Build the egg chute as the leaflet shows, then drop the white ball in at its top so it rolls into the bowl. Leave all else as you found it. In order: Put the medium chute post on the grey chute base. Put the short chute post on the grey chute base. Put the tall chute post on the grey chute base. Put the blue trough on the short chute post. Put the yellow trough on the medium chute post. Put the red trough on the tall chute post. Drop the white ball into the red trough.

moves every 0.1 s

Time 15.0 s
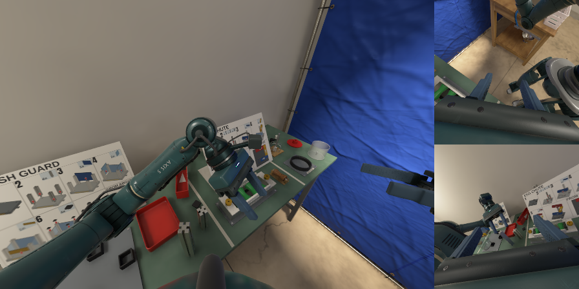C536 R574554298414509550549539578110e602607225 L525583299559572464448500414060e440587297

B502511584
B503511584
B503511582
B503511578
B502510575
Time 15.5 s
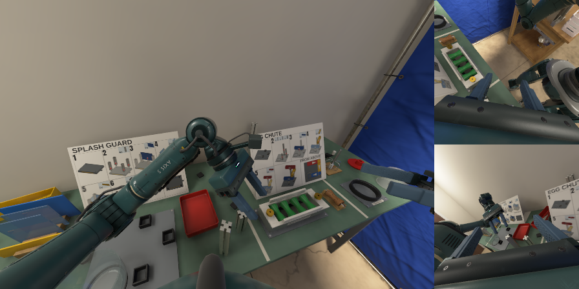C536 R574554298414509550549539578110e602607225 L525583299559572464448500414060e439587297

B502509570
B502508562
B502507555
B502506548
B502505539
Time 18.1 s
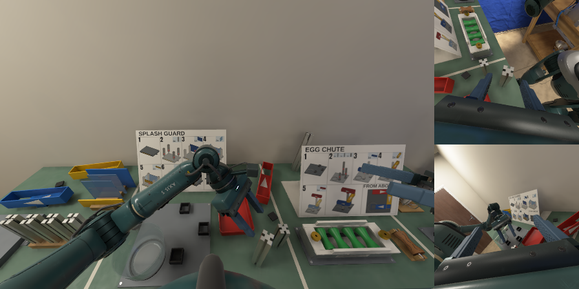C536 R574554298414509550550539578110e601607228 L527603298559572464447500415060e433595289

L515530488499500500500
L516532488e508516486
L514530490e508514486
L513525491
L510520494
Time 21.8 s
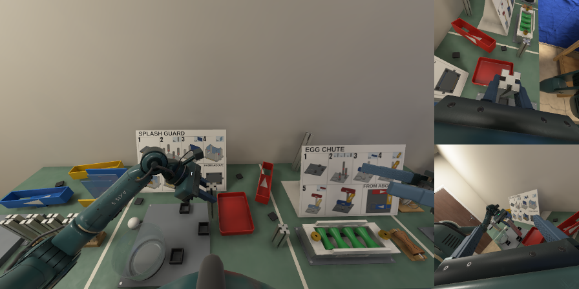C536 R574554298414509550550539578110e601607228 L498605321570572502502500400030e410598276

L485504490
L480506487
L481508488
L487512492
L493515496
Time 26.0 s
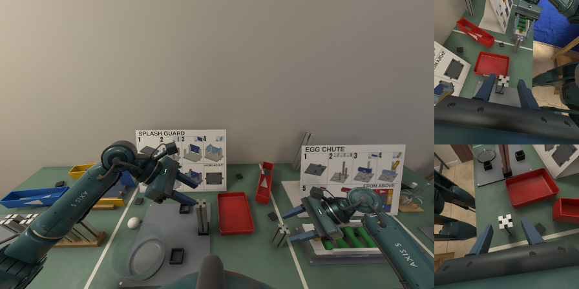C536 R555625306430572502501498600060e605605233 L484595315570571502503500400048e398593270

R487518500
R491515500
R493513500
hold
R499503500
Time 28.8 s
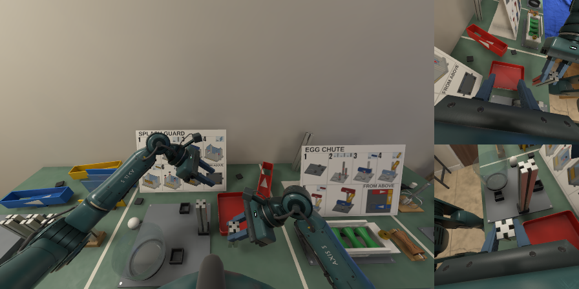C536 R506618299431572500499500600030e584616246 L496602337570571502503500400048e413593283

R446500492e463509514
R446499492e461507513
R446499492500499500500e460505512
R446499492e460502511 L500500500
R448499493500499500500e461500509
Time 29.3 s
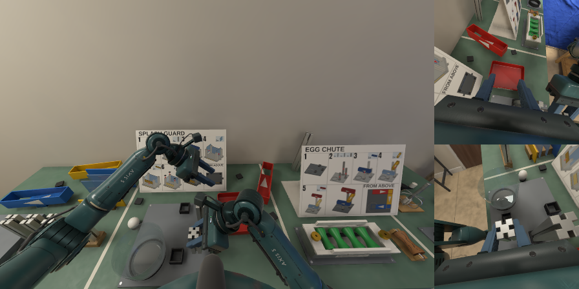C536 R477618295431572499498500600030e564619253 L496602337570571502503500400048e413593283

R452499493e464499508
R462499494e472498506
R475499496500500500500e481498504
R487499498
hold
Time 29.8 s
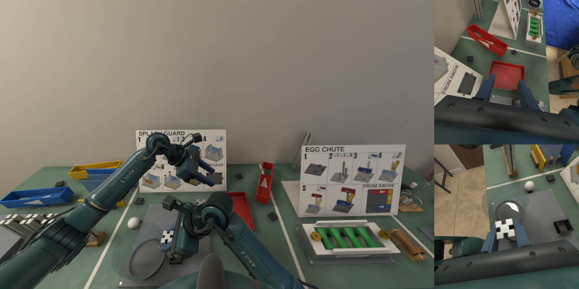C536 R463617293431573498497500600030e551618256 L496602337571571502503500400048e413593283

hold
hold
hold
R499507502
R498514503500499500500
R499516502
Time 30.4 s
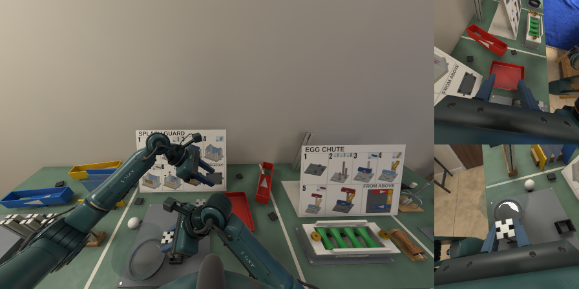C536 R462621293431572498497500600030e552618256 L496602337571571502503500400048e413593283

R500514501
R500514500
R500513500
R500513500
R501514500e502502493
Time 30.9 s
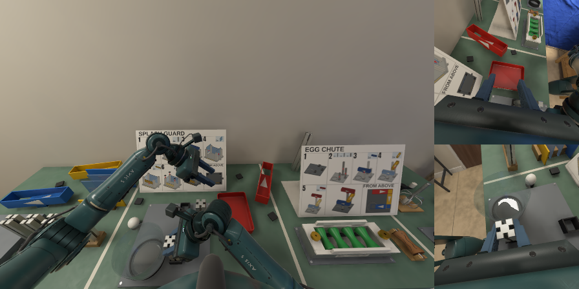C536 R462628293431572497497500600030e554619254 L496602337571571502503500400048e413593284

R500516501e501502492
R500511501
R500506501
hold
hold
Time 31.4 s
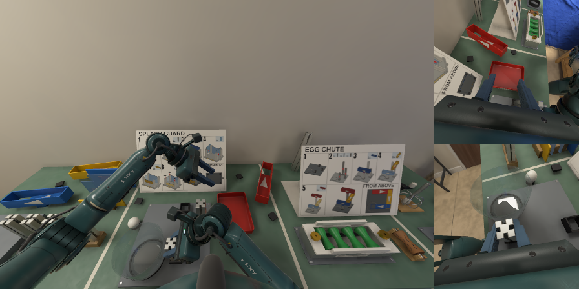C536 R462630294431572498497500600030e554620252 L496602337570571502503500400048e413593284

R500503501500500499518
R500502501
R499499500
R500496500
R505488500
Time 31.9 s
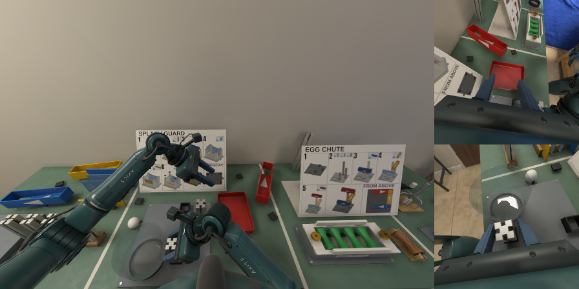C536 R463629294431572498497500600048e554619252 L496602337571571502503500400048e413593283

R512478501500501500512
R525475503500503500500
R537478505500505500500e520500497
R548490508500508500500e529501488
R553502510500510499500e536501481
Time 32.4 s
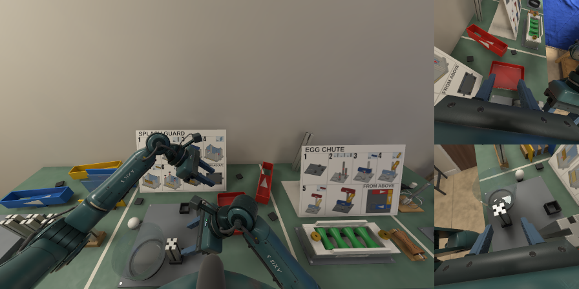C536 R480621296431573504506500600060e563619251 L496602337571571502503500400048e413593283

R556508511499511499500e540499477
R558508511500512499500e540496475
R558507510500512499500e539493473
R557504510500512499500e537490474
R558502510500512499500e535488475
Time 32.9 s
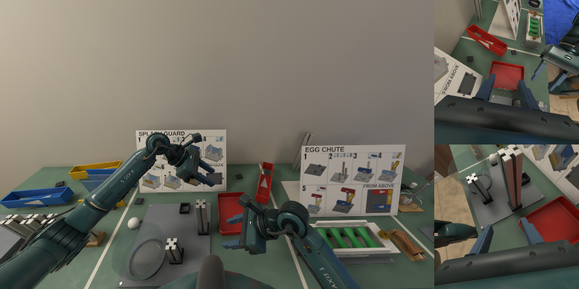C536 R510624302435573518527500596060e583617238 L496602337571571502503500400048e413593283

R558501510500512499500e532487475
R558499509500512499500e529486475
R558496509500512500500e526485477
R558493510499513500500e523485480
R557490511499513499500e519485483
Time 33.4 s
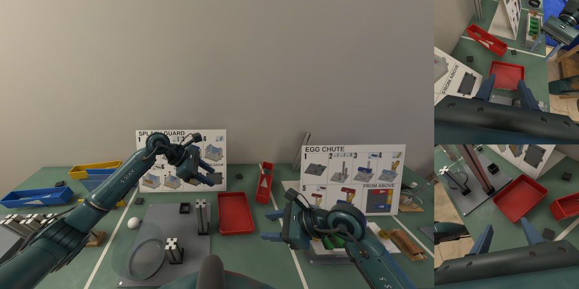C536 R540621307441574532548500588060e598609226 L496601337571571502503500400048e413593283

R556486512500514499500e516486487
R554482512500514499500e514489492
R552477514499514499500e513491500
R549473517499515499500
R545468521500516499500
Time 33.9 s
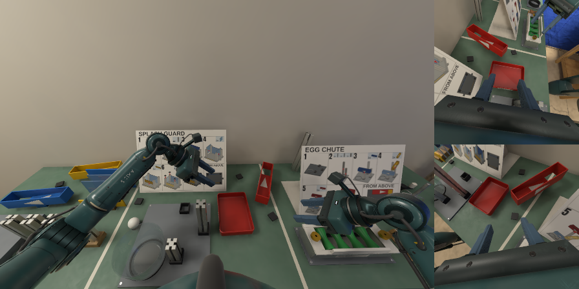C536 R567610315452575545569500573060e606603223 L496602337571571502503500400048e413593283

R541464524500517499500
R535461527499517499500
R530460531499517499500
R525460536500518499500
R522461539500519500500
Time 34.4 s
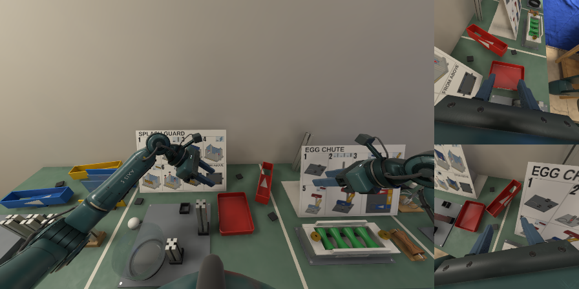C536 R584590331469576557588500548060e615595240 L496602337570571502503500400048e413593283

R518464542499519500500e513474546
R516467546499520499500e508473549
R514473548500520499500e501477548
R514479549500520500500e493481547
R514487550500519500500e486486545
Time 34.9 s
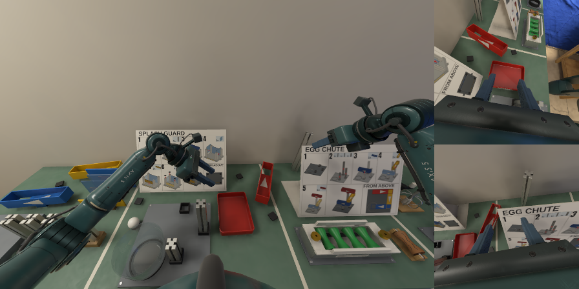C536 R592575355491578562599500514060e618582265 L496602337570571502503500400048e413593283

R514494550499519500500e481489542
R515502551499520500500e478491540
R517508551500520500500e476493536
R518515548500518500500
R518519543500516500500
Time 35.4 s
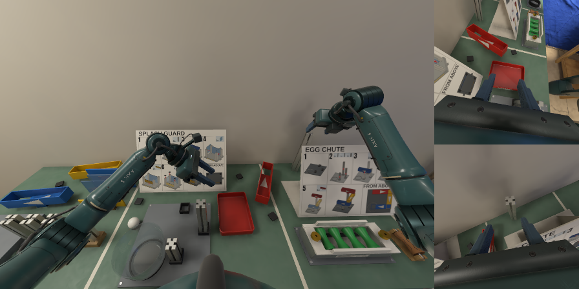C536 R602578381512579560598501479060e607576285 L496602337570571502503500400048e413593283

R514518534500513500500e485491519
R509514524500509500500e493490512
R505508513
R500504504500501500500
hold
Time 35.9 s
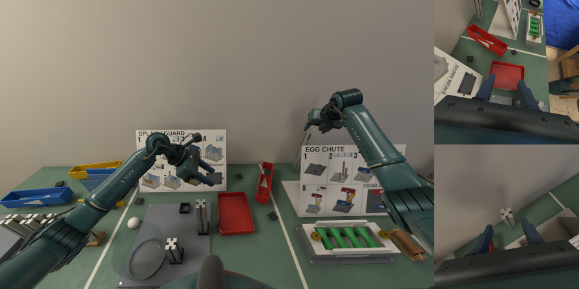C536 R606582390518579558595502468060e603572291 L496601337571571502503500400048e413593283

hold
hold
hold
R500501500
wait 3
R503510506501500499486e502499499
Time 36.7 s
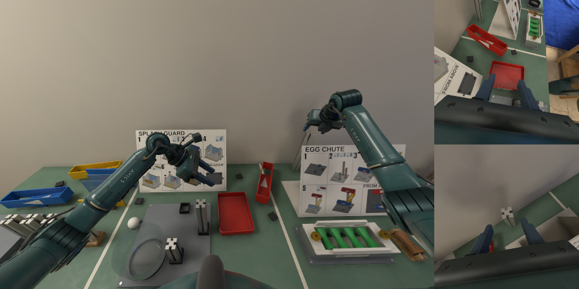C536 R606582390518579558595501468060e603572291 L496601337571571502503500400048e413593283

R505520512e502498499
R507529516501499499500
R507531517501499499500
R506529515
R504524513
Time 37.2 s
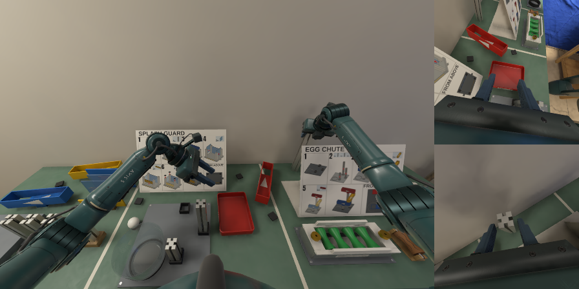C536 R609597398519578559595500469046e600573293 L496601337571571502503500400048e413593283

R503519510
R503515508
R502508505
R500503502
hold
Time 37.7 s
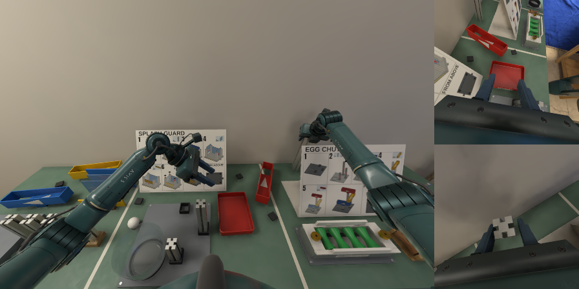C536 R610602401519578560595500469046e598573294 L496601337571571502503500400048e413593283

R500500499500500499460
R500500499500500499460
R500500500500500500460
hold
hold
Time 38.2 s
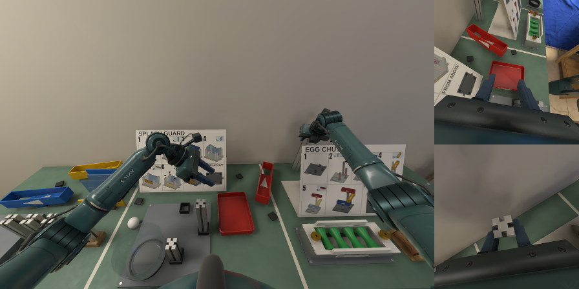C536 R610602401520578560595500469030e598573294 L496601337571571502503500400048e413593283

hold
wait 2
R500488500 L488500502500498500532
R499475500e507486501 L474500504500495500500
R494461499501498500500 L459499507500491500500
R486459495500496500500 L450499508500489500500
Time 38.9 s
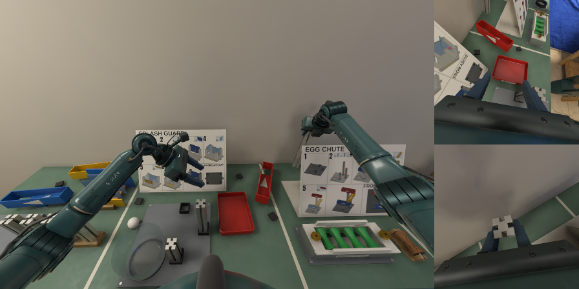C536 R608592400518578560596500471030e600569295 L484601339570571509512500401072e407593280

R470465491500491500500 L444499509500488500500
R455476487500487500500 L443500509500488500500e471496475
R448482485499486500500 L444500509500488500500e475495476
R447483484499485500500 L443500510500488500500
R445483484499484500500 L444500510500489500500
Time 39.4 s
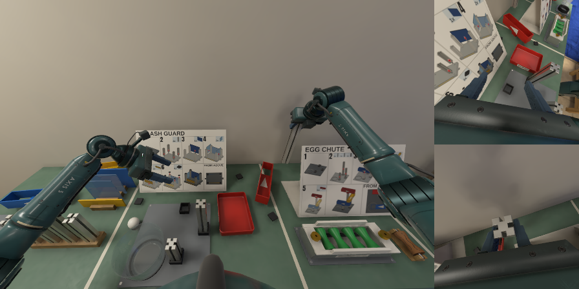C536 R585580393504578562600499494030e602569294 L454601343567571524534500406080e391590267

R446484484499484500500 L449500508500490500500
R446483484499485501500 L460499507500491500500
R446484484500485501500 L473500505500494500500
R448484484500485500500 L486500502500497500500
R452485485499486500500
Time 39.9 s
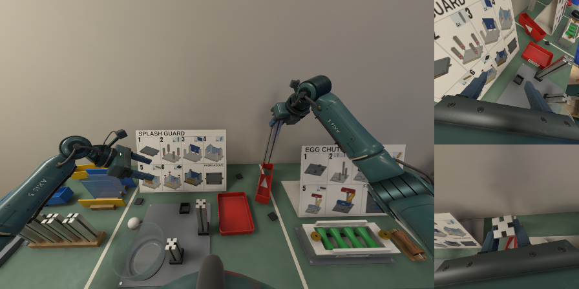C536 R557572384488579560598499521030e598568297 L438601346564570531544500410080e385586260

R462487488499489500500 L500500500
R473492492500492500500e490500506
R488496497e493503503
R496498499e497501501
hold
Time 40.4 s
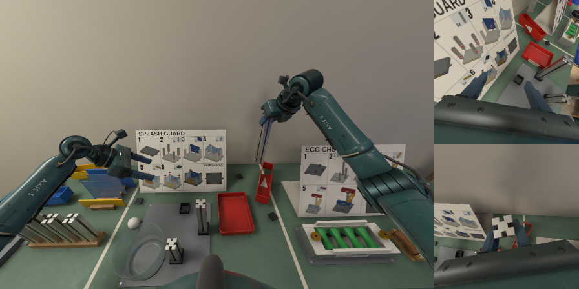C536 R548569381482580558595500530030e593568299 L438601346564571531544500410080e385586260

hold
hold
B500501499
B499504499
B498507498
R499499499 B497510497
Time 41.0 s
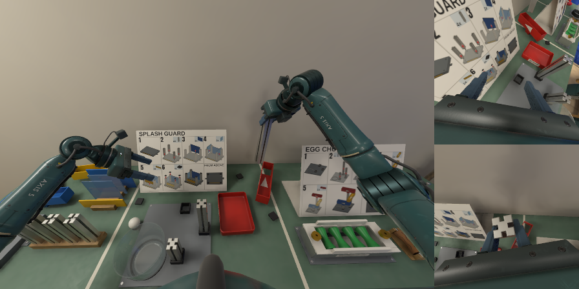C536 R548569381482579558595500530030e593568299 L438601346564571531544500410080e384586260

B497513496
B497516495
B496519494
B495521493
B494524493
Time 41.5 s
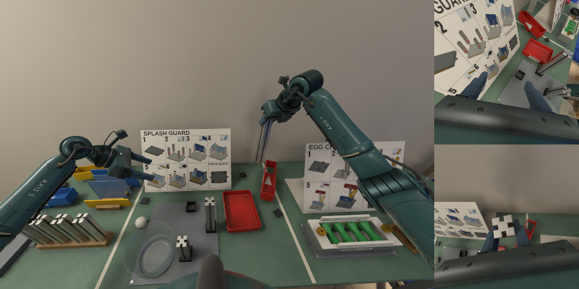C536 R548569381482579558595500530030e594568299 L438601346564571531544500410080e385586260

B494526492
B494528492
B493530491
B492533490
B492534489
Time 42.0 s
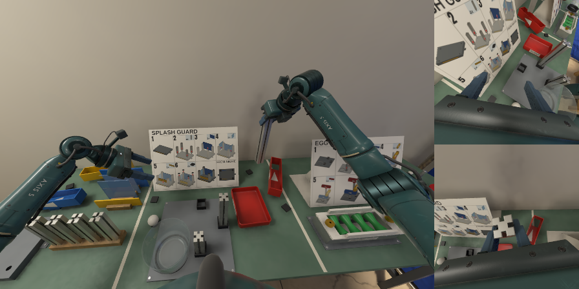C536 R548569381482579558595500530030e593568299 L438601346564571531544500410080e384586260

B492536489
B492537489
B491539488
B491539488
B491541487
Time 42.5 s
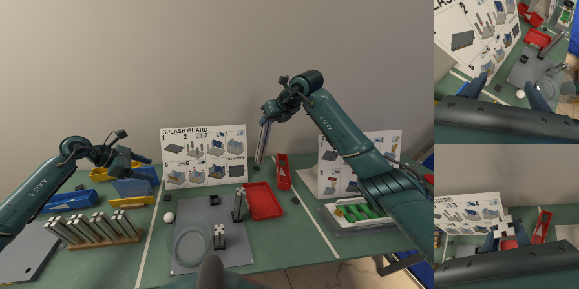C536 R548569381482579558595500530030e594568299 L438601346564571531544500410080e385586260

B491541488
B491542487
B491541487
B491541487
B490541488
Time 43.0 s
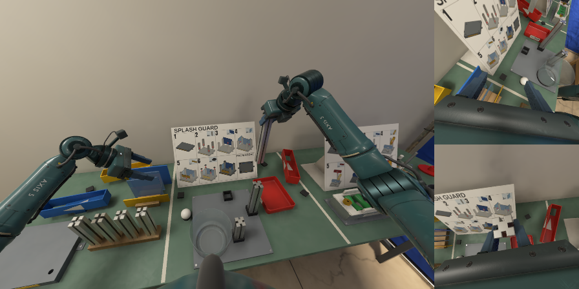C536 R548569381482579558595500530030e593568299 L438601346564571531544500410080e385586260

B490541488
B491540488
B492538488
B492538488
B492537489
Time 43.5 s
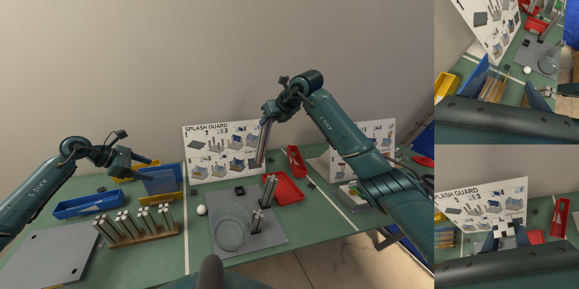C536 R548569381482579558595500530030e593568299 L438601346564571531544500410080e385586260

B492535489
B492532490
B492531491
B493529491
B494527492
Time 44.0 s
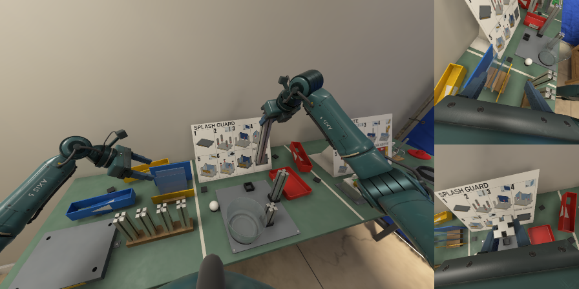C536 R548569381482579558595500530030e594568300 L438601346564571531544500410080e385586260

B495525492
B495522493
B495519494
B496516495
B497514496
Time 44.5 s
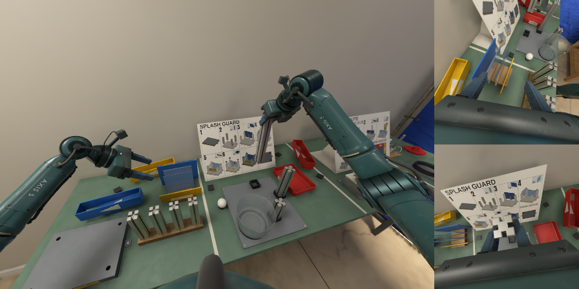C536 R548569381482579558595499530030e594568300 L438601346564571531544500410080e385586260

B498511497
B498508498
B499505498
hold
hold
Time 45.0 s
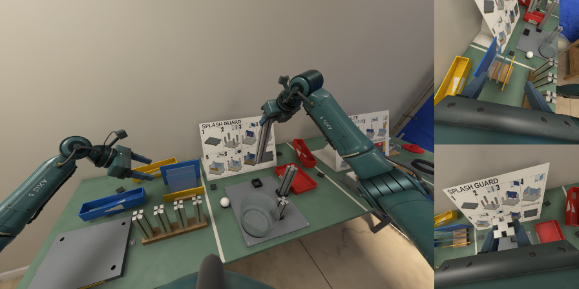C536 R548569381482579558595499530030e594568300 L438601346564571531544500410080e385586260

hold
hold
hold
R502509500
R504521500
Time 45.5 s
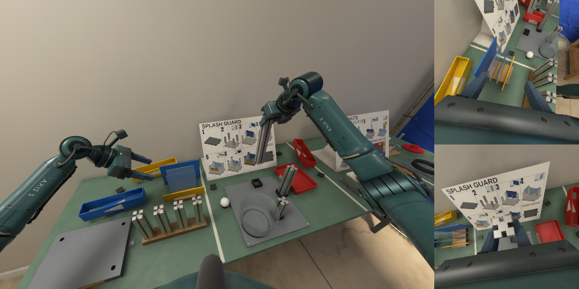C536 R548573381482579558596499530030e595570298 L438601346564571531544500410080e385586260

R506531499500501500500
R506534499
R506529499
R505521500
R502510500
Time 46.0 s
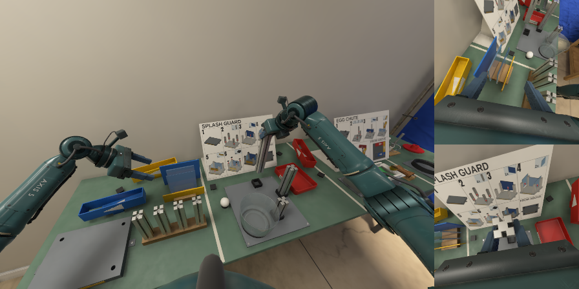C536 R551586381483579558596500529030e597576293 L438601346564571531544500410080e385586260

hold
hold
hold
hold
R498503492
R496507484
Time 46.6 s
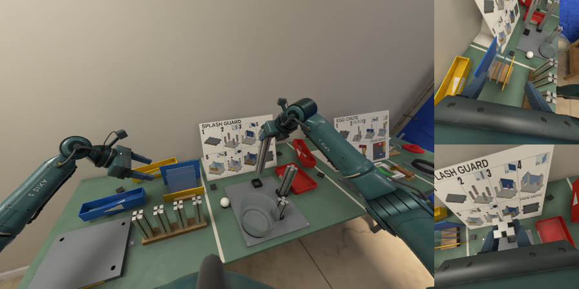C536 R550587379483579558596500529030e598577293 L438601346564571531544500410080e385586260

R496511480
R496512482
R497514488
R498514494
R499514498
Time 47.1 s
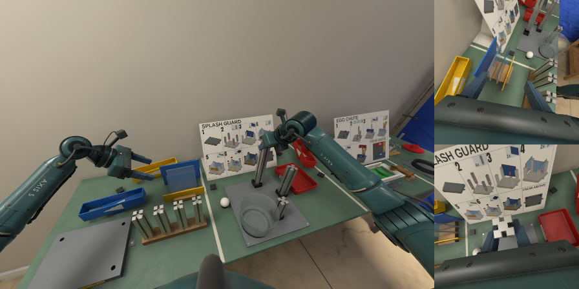C536 R549594372483579558596500529030e601581287 L438601346564571531544500410080e385586260

R500514499
R500514500
R500517500500500500500
R500522500
R501525500
